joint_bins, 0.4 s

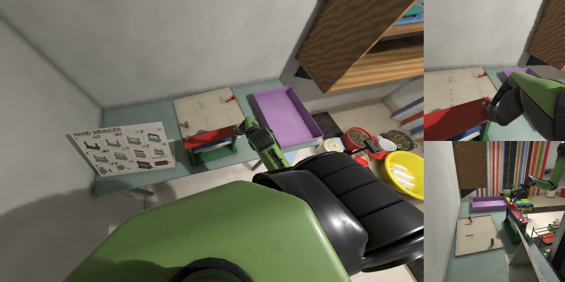R joints -19 24 131 -70 66, 407 -249 230, 29 26 -92, 74 -67 5, 4, tips 16 32 124, 16 57 125, 7 45 63, -10 43 56. Torso joints 854. Base. Camera 109 -19 828, 42 -13 -90, -29 -96 0

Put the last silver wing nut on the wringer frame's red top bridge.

126 127 122 137 125 0 129 129 128 128 128 128 128 128 128 128 128 128 128 128 128 128
